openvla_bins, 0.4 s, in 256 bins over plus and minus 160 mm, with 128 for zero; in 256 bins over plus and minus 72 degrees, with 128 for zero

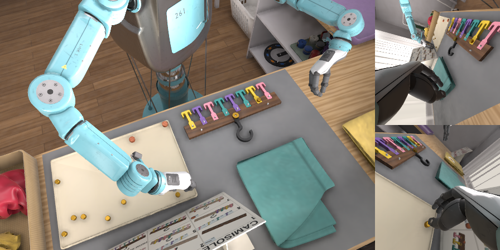R -24 202 834, 5 49 87, 99 -16 3, 22, tips 15 28 125, 24 66 125, 6 65 125. L 455 -118 887, 21 83 51, 86 -41 31, 10, tips 15 -34 124, 21 -59 125, 4 -59 125. Base. Camera 880, -5 -49 -87

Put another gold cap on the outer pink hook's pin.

121 139 131 128 125 123 58 128 128 128 128 128 128 128 128 128 128 128 128 128 128 128 28 128 128 128 128 128 128 128 128 128 128 128 128
